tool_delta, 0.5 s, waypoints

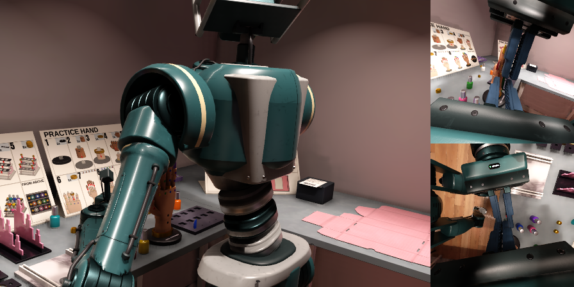R -164 312 1042, -9 99 -14, -97 -6 22, 4. L -171 343 1044, 26 0 97, 97 0 -26, 12. Base. Camera 527, 1 18 98, 100 -7 0

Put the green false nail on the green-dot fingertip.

R500501501500500500503 L500500500500500500488 B500500500
